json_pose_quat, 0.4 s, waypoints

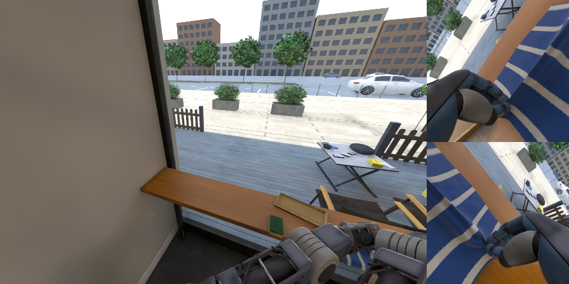R 740 -596 37, 3 0 -100, 100 -4 3, 0, tips 13 37 102, 18 45 105, 3 45 104, -10 42 102. L 747 -405 35, 3 0 -100, -99 13 -3, 0, tips 13 -36 102, 17 -46 105, 4 -45 104, -10 -43 102. Head 21 26. Camera 149 32 743, 84 32 -44, 36 -93 0
{"right": {"position": [0.740, -0.596, 0.037], "rotation": [0.008, 0.720, 0.694, 0.010], "gripper": 0.000, "thumb": [0.013, 0.037, 0.102], "index": [0.018, 0.045, 0.105], "middle": [0.003, 0.045, 0.104], "ring": [-0.010, 0.042, 0.102]}, "left": {"position": [0.747, -0.405, 0.035], "rotation": [0.010, -0.659, 0.752, -0.009], "gripper": 0.000, "thumb": [0.013, -0.036, 0.102], "index": [0.017, -0.046, 0.105], "middle": [0.004, -0.045, 0.104], "ring": [-0.010, -0.043, 0.102]}, "head": [0.367, 0.456]}

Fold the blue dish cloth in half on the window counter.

{"right": {"thumb": [0.014, 0.044, 0.099], "index": [0.017, 0.039, 0.103], "middle": [0.003, 0.044, 0.104]}, "left": {"position": [0.746, -0.404, 0.036], "rotation": [0.010, -0.658, 0.753, -0.009], "thumb": [0.014, -0.043, 0.099], "index": [0.017, -0.040, 0.103], "ring": [-0.010, -0.042, 0.102]}}
